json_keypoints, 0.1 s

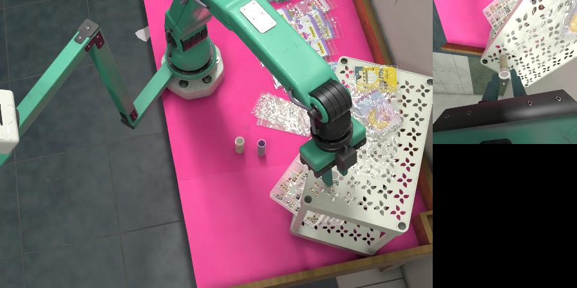R 489 -189 800, 27 -10 -96, 36 93 0, 25. Camera 511 -547 1786, -23 27 -93, 83 55 -4
{"arm": {"points": [456.4, -176.4, 915.0, 480.6, -209.9, 800.1, 496.8, -167.8, 800.0]}}

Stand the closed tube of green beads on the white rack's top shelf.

{"arm": {"points": [456.5, -176.2, 914.8, 478.0, -216.8, 799.9, 499.6, -160.7, 799.9]}}
